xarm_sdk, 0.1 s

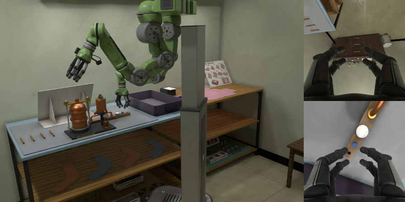R 500 -262 867, 0 0 -100, 100 -8 0, 28, tips 18 -22 146, 18 22 146, -18 22 147, -18 -22 147. L 373 492 1241, 40 41 -82, -71 71 0, 45, tips 18 31 146, 18 -31 147, -18 -31 147, -18 31 146. Base. Camera -436 1560 1454, 34 -90 -26, -94 -35 -4
right.set_servo_cartesian([500.0, -262.1, 867.1, 179.9, 0.1, 85.1])
right.set_gripper_position(189)
right.move_thumb(18.3, -22.4, 146.4)
right.move_index(18.4, 21.7, 146.4)
right.move_middle(-18.4, 21.6, 146.5)
right.move_ring(-18.4, -21.9, 146.5)
left.set_servo_cartesian([373.3, 492.4, 1240.8, 179.8, 34.9, -135.1])
left.set_gripper_position(306)
left.move_thumb(18.2, 30.7, 146.4)
left.move_index(18.4, -30.7, 146.9)
left.move_middle(-18.4, -31.0, 146.7)
left.move_ring(-18.4, 30.9, 146.5)
base.move(0.0, 0.0, 0.0)

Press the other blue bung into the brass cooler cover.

right.set_servo_cartesian([500.4, -261.0, 867.5, 179.9, 0.1, 85.1])
right.set_gripper_position(188)
right.move_index(18.4, 21.8, 146.4)
right.move_middle(-18.4, 21.5, 146.5)
right.move_ring(-18.4, -22.3, 146.9)
left.set_servo_cartesian([373.1, 492.5, 1240.8, 179.8, 34.8, -135.1])
left.set_gripper_position(310)
left.move_thumb(18.2, 31.6, 146.6)
left.move_index(18.4, -31.0, 147.0)
left.move_middle(-18.4, -30.5, 147.0)
left.move_ring(-18.4, 31.1, 146.9)
